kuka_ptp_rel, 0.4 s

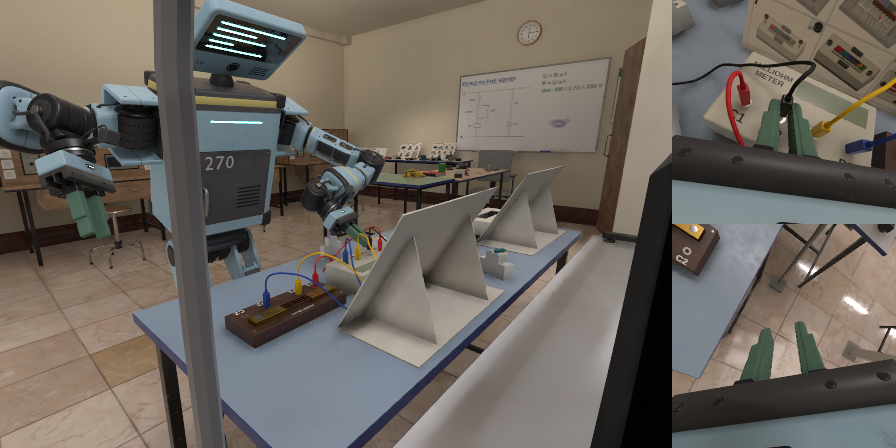R joints 85 97 -69 127 74 -63 -9, 412 -453 245, 50 0 -86, 61 -71 36, 26. L joints 78 37 -98 121 4 -95 105, 480 173 98, 79 21 -57, 25 -97 0, 11. Torso joints 479. Base. Camera 1098 -587 390, -68 70 -24, 72 69 -1

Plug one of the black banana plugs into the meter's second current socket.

L: PTP_REL {A1 -1.06, A2 -0.22, A3 -0.40, A4 -1.12, A5 -1.20, A6 0.80, A7 0.45}
L: GRIP(0.0)
